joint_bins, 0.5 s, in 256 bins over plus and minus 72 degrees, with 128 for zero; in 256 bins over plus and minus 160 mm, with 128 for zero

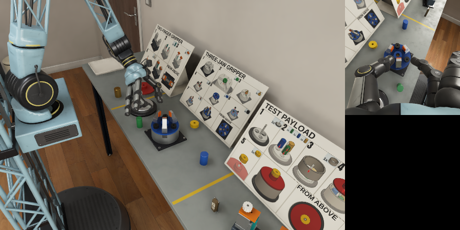R joints -19 14 -4 145 106 -45 53, 484 -83 177, 25 -65 -72, -89 -45 9, 41, tips 0 -33 176, 30 122 159, 0 32 178, -30 125 157. Torso joints 537. Camera 153 -910 784, 36 71 -61, 89 -45 0

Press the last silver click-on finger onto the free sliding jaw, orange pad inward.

126 107 132 130 146 117 106 118 128 120 128 128 128 128 128 135 128 128 128 128 128
